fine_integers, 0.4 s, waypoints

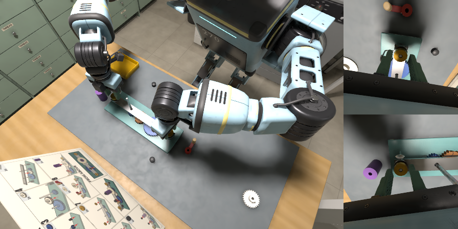R 599 -144 88, 0 0 -100, -34 94 0, 35. L 556 122 88, 0 0 -100, 100 8 0, 35. Base. Camera 713 291 676, -32 -32 -89, -70 72 0
59862,-14427,8838,-5451,30934,-23,3524,55604,12237,8801,-21315,-23075,-10,3528,0,0,0

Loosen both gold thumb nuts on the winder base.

59839,-14415,8864,9537,29938,4,3524,55602,12259,8762,-29585,-10593,-5,3528,-2,3,1
